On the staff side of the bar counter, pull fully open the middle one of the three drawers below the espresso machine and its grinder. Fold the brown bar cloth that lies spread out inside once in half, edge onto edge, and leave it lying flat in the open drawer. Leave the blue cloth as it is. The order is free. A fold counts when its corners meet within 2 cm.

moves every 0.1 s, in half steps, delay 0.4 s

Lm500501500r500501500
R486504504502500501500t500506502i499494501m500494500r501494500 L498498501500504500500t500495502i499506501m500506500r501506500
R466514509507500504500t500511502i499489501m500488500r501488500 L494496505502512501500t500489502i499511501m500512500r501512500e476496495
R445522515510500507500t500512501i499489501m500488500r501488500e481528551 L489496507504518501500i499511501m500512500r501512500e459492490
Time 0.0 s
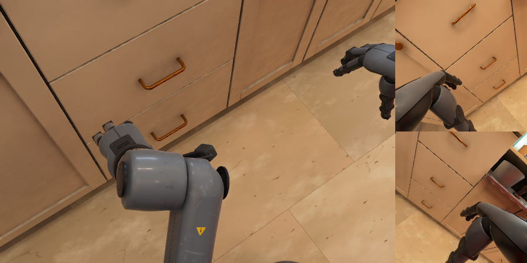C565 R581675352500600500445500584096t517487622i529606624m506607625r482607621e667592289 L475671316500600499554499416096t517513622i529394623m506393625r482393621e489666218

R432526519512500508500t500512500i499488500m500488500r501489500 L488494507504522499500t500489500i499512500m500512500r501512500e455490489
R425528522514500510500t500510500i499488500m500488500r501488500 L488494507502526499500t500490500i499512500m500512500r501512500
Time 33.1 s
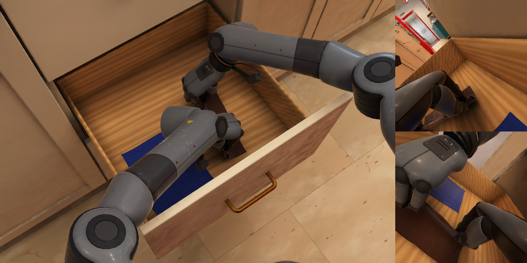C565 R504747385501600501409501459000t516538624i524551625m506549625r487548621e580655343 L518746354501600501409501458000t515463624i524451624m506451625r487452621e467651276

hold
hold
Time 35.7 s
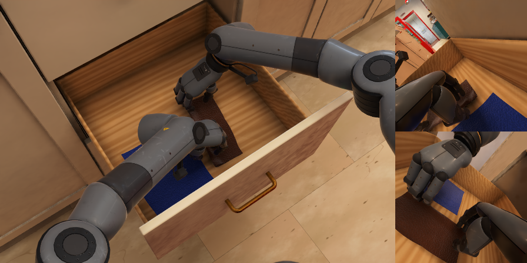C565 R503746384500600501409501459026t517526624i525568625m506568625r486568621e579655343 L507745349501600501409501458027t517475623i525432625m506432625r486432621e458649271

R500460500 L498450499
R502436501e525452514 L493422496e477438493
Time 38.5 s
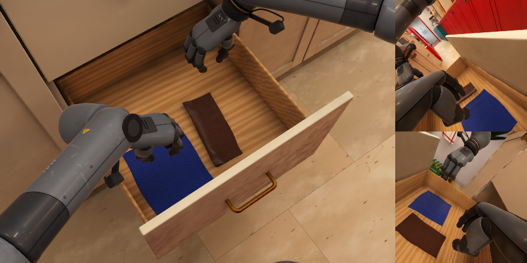C565 R510702387500600501409501460026t517526624i525568625m506568625r486568621e595629346 L482701332500600501409500458027t517475623i525432625m506432625r486432621e438620246

hold
hold
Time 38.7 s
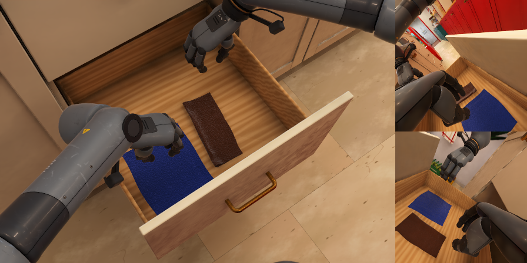C565 R510702387500600501409501460026t517526624i525568625m506568625r486568621e595629346 L482701332500600501409500458027t517475623i525432625m506432625r486432621e438620246

done
